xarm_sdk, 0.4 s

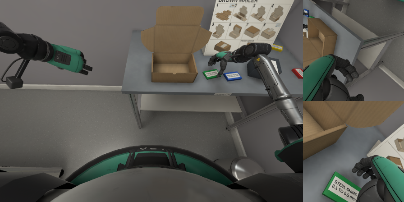R 568 -357 44, 1 0 -100, 97 26 1, 74, tips 15 3 124, 21 91 125, 4 92 125, -13 92 121, -27 93 108. L 445 307 174, 60 33 -73, 1 91 42, 34, tips 15 -22 124, 24 -71 125, 6 -72 125, -10 -40 66, -22 -40 59. Base. Head 0 57. Camera 90 0 515, 50 0 -87, 0 -100 0
right.set_servo_cartesian([568.4, -356.5, 43.8, 179.7, 0.1, 104.8])
right.set_gripper_position(655)
right.move_thumb(15.0, 2.5, 124.5)
right.move_index(20.7, 91.4, 125.0)
right.move_middle(4.1, 91.6, 125.2)
right.move_ring(-12.6, 92.1, 121.5)
right.move_little(-27.4, 93.1, 107.8)
left.set_servo_cartesian([444.6, 307.2, 173.6, 150.3, 33.0, 162.2])
left.set_gripper_position(303)
left.move_thumb(15.1, -22.1, 124.2)
left.move_index(24.1, -71.0, 125.1)
left.move_middle(6.1, -71.7, 124.8)
left.move_ring(-9.9, -40.0, 66.3)
left.move_little(-21.6, -39.6, 59.1)
base.move(0.0, 0.0, 0.0)
head.move(0.1, 57.2)

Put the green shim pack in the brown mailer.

right.set_servo_cartesian([570.1, -356.4, 19.5, 179.6, 0.2, 104.8])
right.set_gripper_position(661)
right.move_thumb(15.0, 1.8, 123.7)
right.move_middle(4.1, 91.7, 125.2)
right.move_ring(-12.6, 91.9, 121.5)
right.move_little(-27.3, 93.2, 108.0)
left.set_servo_cartesian([444.8, 307.2, 173.6, 150.3, 33.0, 162.3])
left.set_gripper_position(305)
left.move_thumb(15.3, -22.0, 123.8)
left.move_index(24.2, -71.1, 125.1)
left.move_middle(6.3, -71.9, 125.5)
left.move_ring(-9.9, -40.1, 66.5)
left.move_little(-21.4, -39.6, 59.1)
base.move(0.1, 0.1, 0.0)
